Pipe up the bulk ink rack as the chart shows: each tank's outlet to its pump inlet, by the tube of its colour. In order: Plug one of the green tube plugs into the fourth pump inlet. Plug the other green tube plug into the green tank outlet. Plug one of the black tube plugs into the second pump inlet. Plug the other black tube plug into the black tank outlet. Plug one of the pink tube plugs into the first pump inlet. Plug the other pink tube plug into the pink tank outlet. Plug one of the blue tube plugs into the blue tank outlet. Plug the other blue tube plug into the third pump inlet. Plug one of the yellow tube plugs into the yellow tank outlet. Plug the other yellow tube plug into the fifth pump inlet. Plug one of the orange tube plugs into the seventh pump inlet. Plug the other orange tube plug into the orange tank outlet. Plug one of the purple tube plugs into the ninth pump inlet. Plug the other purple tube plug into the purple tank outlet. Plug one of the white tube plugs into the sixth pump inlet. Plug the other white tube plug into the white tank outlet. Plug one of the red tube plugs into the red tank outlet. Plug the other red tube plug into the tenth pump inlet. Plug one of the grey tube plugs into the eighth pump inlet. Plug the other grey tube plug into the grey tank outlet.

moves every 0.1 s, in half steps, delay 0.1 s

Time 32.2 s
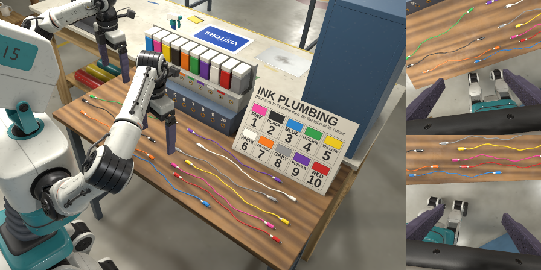C543 R472685440500600500567500426128e458638369 L427677517500600500568500426128e361644528

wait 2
R503500500502500499500
R508500501505500496500
R514502501505500493500e494500490
R520502502508500491500
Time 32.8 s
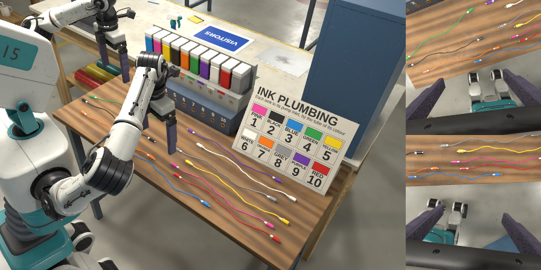C543 R474685440502600502567500426128e458639368 L427677517500600500568500426128e361644528

R527500504511500488500e489498481
R531498503511500485500
R537496503513498481500e482502473
R542496504516498479500e480504467
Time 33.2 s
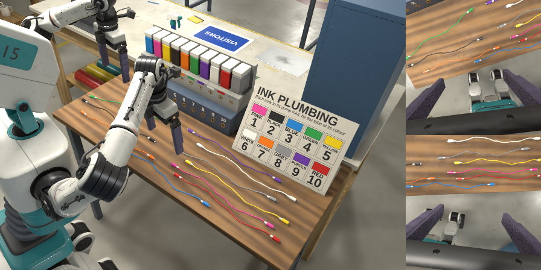C543 R480685440512599510567499426128e456639364 L427677517500600500568500426128e361644528

R544494502517496477500e479506463
R548490501518494475500e479508460
R551486501521494472500e479512457
R552482503521492469500e478514456
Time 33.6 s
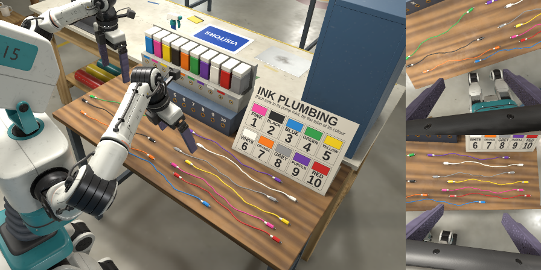C543 R490683441529593524570497428128e451640356 L427677517500600500568500426128e361644528

R552478503521488466500e477518454
R549472503520486465500e477522451
R545468504521484463500e477528451
R539464506522482461500e477532451
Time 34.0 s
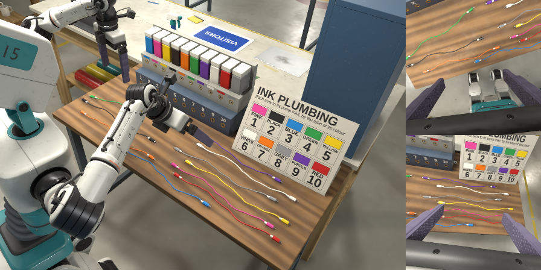C543 R502678442548577542575489434128e446644346 L427677517500600500568500426128e361644528

R532458510521478456500e480538452
R526450512522476452500e483544452
R520440514523474447500e488550452
R516424515522472439500e495558457
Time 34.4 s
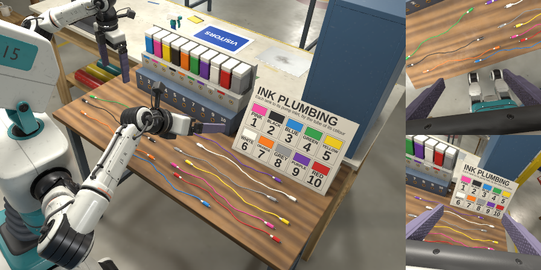C543 R508667444561549563579473445128e442652335 L427677517500600500568500426128e361644528

R509410514520470431500e505566462
R502404512518470425500e515570469
R492404509517474420500
R482408507512478419500
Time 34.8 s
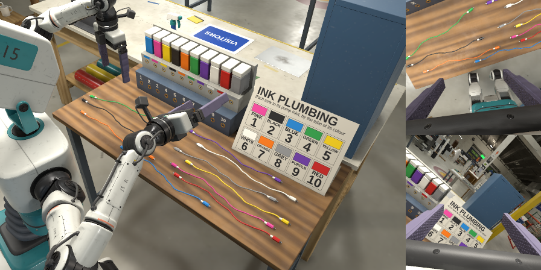C543 R510648447559505581566439456128e443667327 L427677517500600500568500426128e361644528

R468418509510480418500
R457432511508482417500
R445450515504484415500
R433466523503484414500
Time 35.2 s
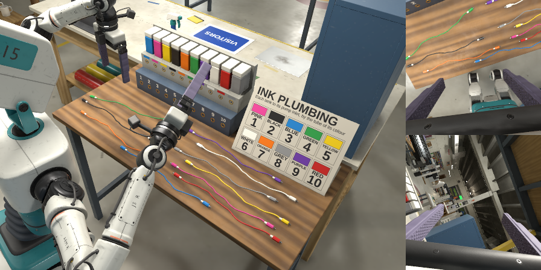C543 R501631449536468588523412458128e451680325 L427677517500600500568500426128e361644528

R418484530502484412500
R405504536500484413500e550546531
R395526539499482412500
R390548543498482410500
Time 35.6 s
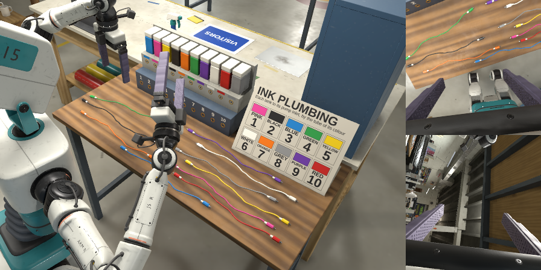C543 R482630456497456590468415457128e461691330 L427677517500600500568500426128e361644527

R388568545496480409500e547520544
R388590545495476410500e544510546
R396610541493474411500e541504549 Le500500500
R409626535490474411500
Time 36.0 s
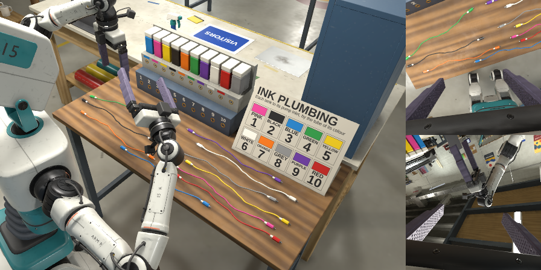C543 R458646466458473587428451450128e471696340 L427677517500600500568500426128e361643528

R408646533489470394500e543490560
R428656527487468398500e539478559
R459652514486470412500e531480552 Le500504500
R485646504484470416500e526478552
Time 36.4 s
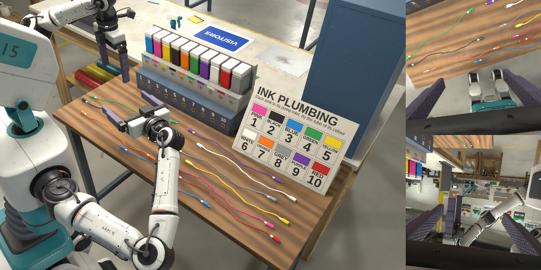C543 R441677472436518575424502435128e479695351 L427677517500600500568500426128e361643528

R507638499481470419500
R525626492479472423500e520468548
R541616486479472426500e514464541
R557602483479474429500
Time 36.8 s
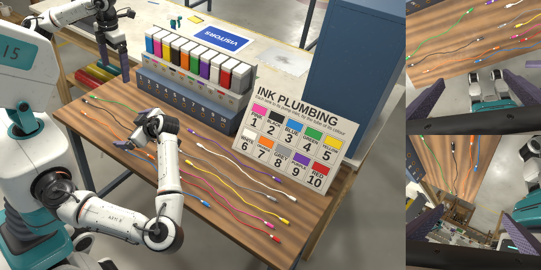C543 R444706471446564555452531418128e485690362 L427676517500600500568500426128e361644528

R570584480477476433500e508468540
R577564479478478437500
R578548478476482441500e502464533
R580534477478484446500
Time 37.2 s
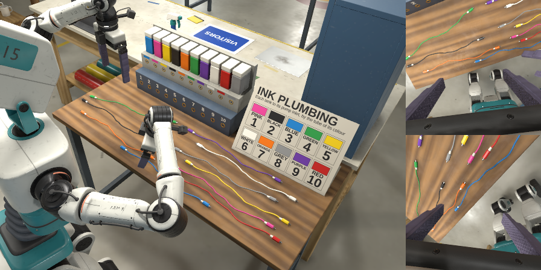C543 R460724466478591535486532406128e486683370 L427677517500600500568500426128e361644527

R580520477479486450500e499466527
R574508479480488454500
R567500480481490459500
R561494482482492463500e494476521
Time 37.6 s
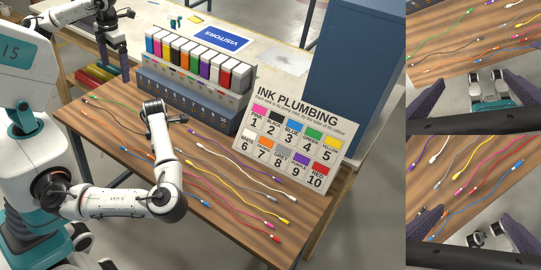C543 R477728461510598518506518402128e486676376 L427677517500600500568500426128e361643528

R552490484484494469500
R544488487486496475500
R535488489489498481500
R525490492493498485500
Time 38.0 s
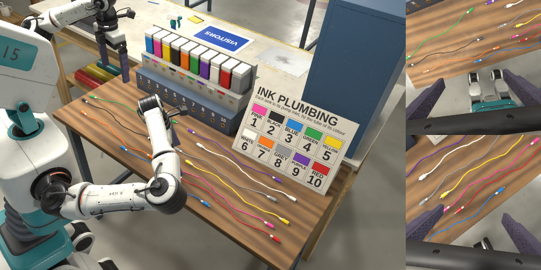C543 R488725458531595508513504401128e485672380 L427677517500600500568500426128e361644527

R516492494495498488500e495486504
R509496498
R503498500499500498500
hold
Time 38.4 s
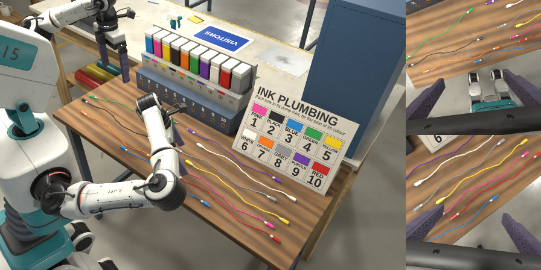C543 R491724457537593505514500401128e485670381 L427677517500600500568500426128e361644528

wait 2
B500500499
B500500491
B500500479
R500500497 B500500466
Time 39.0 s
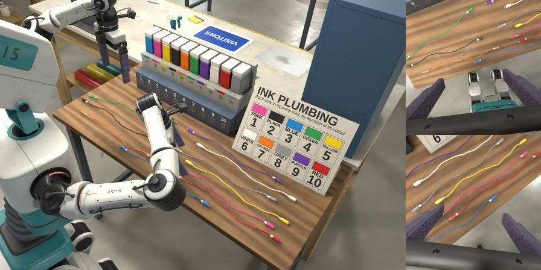C543 R492724456537593505513500401128e484670380 L428677516500600500567500426128e362644528

L503500497 B500500454
R500500497 B500500444
B500500436
B500500431
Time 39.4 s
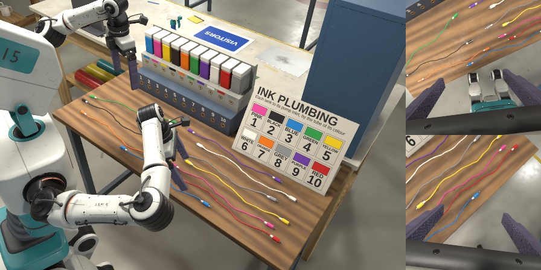C543 R494724438537593500499500400128e477670364 L440677506500600500556500417128e376644527

R501500498 B500500428
B500500427
B500500428
B500500432
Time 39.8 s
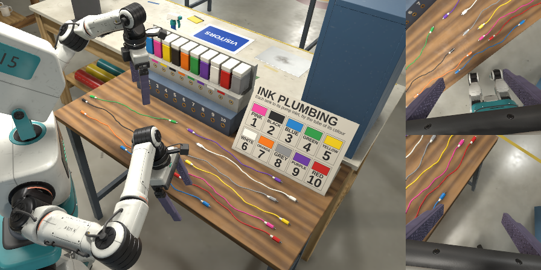C543 R494724408536593492477500403128e460670340 L455677487500600500537500407128e398644521

B500500439
R499500502 B500500448
B500500459
B500500470
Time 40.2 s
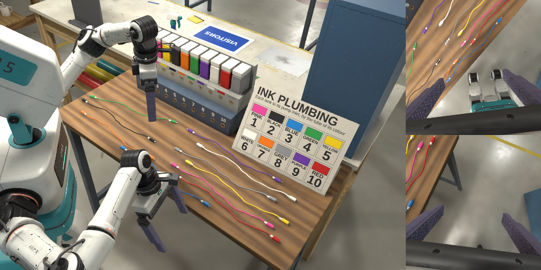C543 R488724384534593485459500409128e441670323 L465677469500600500518500402128e415644513

R499500502 L499500502 B500500483
R501500502 B503500495
L499500504 B513500500
B528500501
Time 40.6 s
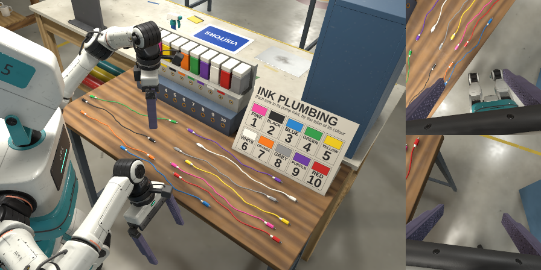C543 R485724377533593483454500411128e436670319 L468677462500600500512500401128e421644510

B543500501
B551500500
B551500500
B544500500
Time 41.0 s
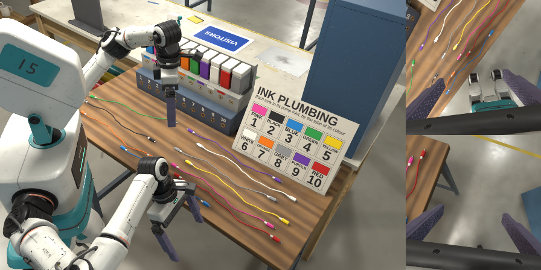C543 R502724379533593483454500411128e453670321 L485677465500600500512500401128e437644512

B532500500
B515500500
B504500505
R494496500 L492496498 B503500516
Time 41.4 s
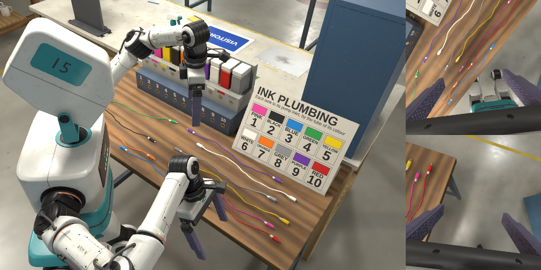C543 R518724381533593483454500411128e468670323 L500677467499600500512500401128e452644514

B508500530
R505502504 L505504504 B513501543
R503502503 B517501554
L499500504 B520501562
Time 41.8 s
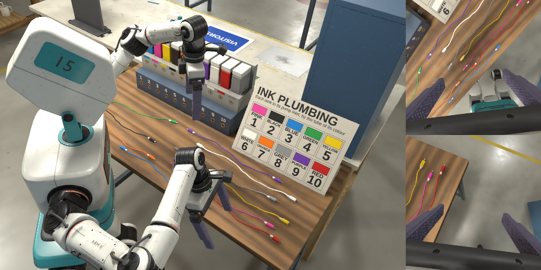C543 R524724392535593486462500408128e480670330 L499677476500600500521500402128e447644519

R499500502 B522501568
B523501571
B523501571
B521502569
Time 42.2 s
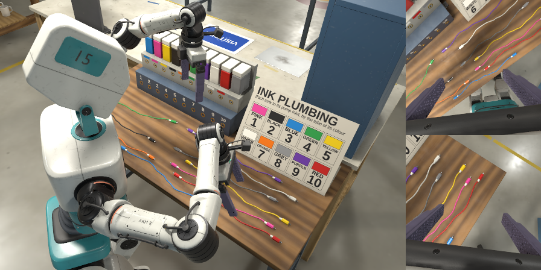C543 R538724422537593493481500402128e508670352 L496677499500600500540500409128e437644530

B519502563
B517501555
B514500544
B510500532
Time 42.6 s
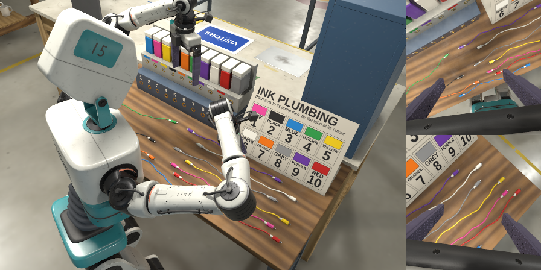C543 R545724453537593500501500400128e529670378 L489677520500600500558500418128e425644539

R500500497 L500498497 B506500518
B502500508
R501500496 B500500511
L501500499 B499500523
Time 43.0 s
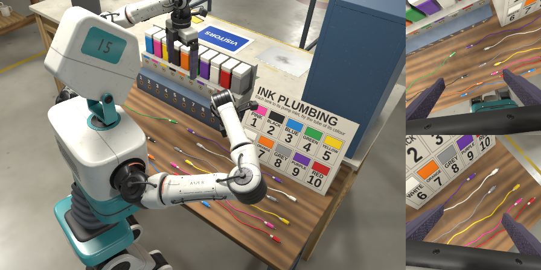C543 R547724463537593503508500400128e536670388 L486677526500600500563500422128e421644541

R497498503 B500500538
R498498504 L497502503 B500500550
R500500503 L497500503 B500500560
B500500566
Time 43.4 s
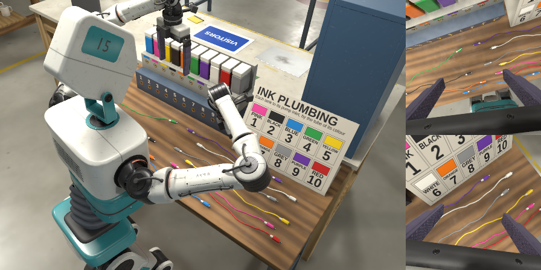C543 R544724477537593507518500402128e541670400 L477677533500600500571500430128e410644541

R498500501 B500500570
B500500572
B500500570
B500500565
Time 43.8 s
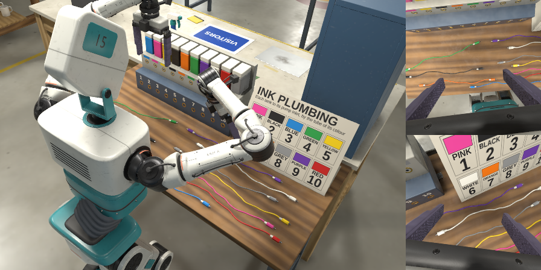C543 R533724503534593514539500408128e546670428 L455677544500600500584500446128e389644537

B500500558
B500500548
B500500536
R501500498 L502500499 B500500522
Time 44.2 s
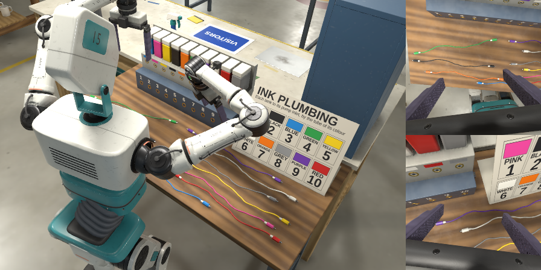C543 R519724523531593520555500416128e546670452 L436677549500600500593500462128e372644531

B500500509
R503500497 L504500499
hold
hold
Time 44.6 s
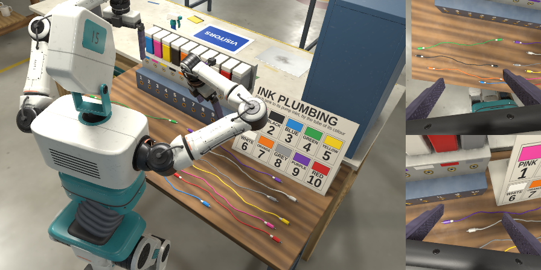C543 R516724527531593522558500419128e546670457 L432677550500600500594500466128e368644529

hold
E499502
E487518
E469543
E454565
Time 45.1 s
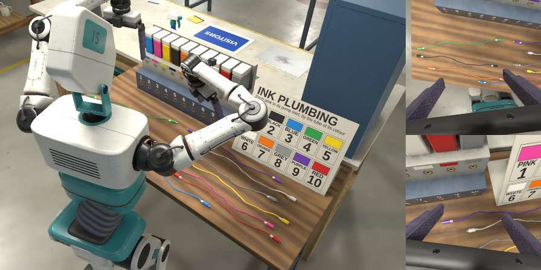C543 R516724527530593522558500419128e546670456 L432677550500600500594500466128e369644529

E451570
E464552
hold
hold
